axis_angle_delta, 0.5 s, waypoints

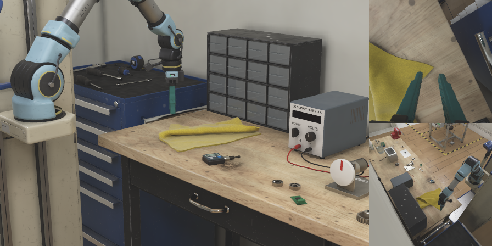R 684 -89 962, 1 0 -100, 58 81 1, 30. Camera -634 -1681 1501, 63 73 -28, 76 -65 -1

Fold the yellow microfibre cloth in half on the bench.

position: 0.1 0.0 -4.4; rotation: -0.10 0.19 -0.98 0.4
